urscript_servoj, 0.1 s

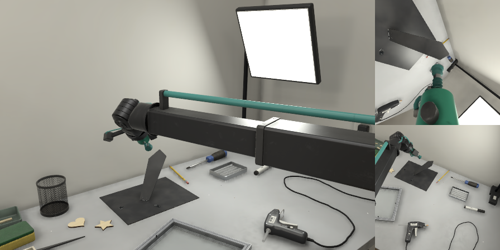R joints -105 89 230 272 -41 -75 132, -102 1028 166, 54 41 -73, 18 79 58, 40. Torso joints 580. Camera -604 157 527, 58 77 -28, 80 -60 -1
servoj([-1.8351, 1.5581, 0.230, 0.272, -0.7117, -1.3025, 2.3117])
rq_move(0)
set_torso([0.580])

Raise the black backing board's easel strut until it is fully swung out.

halt
